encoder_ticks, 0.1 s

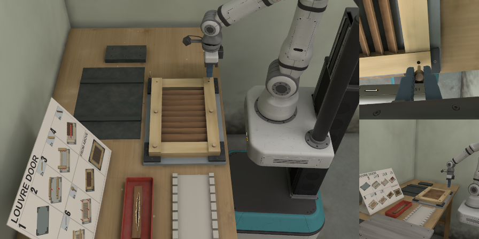R joints 12 -10 141 0 49 -15, 324 -58 81, -1 0 -100, 5 -100 0, 13. Torso joints 380. Base. Camera 374 1135 1175, 3 -66 -75, -100 -5 0
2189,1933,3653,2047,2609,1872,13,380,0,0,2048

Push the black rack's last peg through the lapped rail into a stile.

2189,1934,3659,2044,2595,1874,0,380,0,0,2048
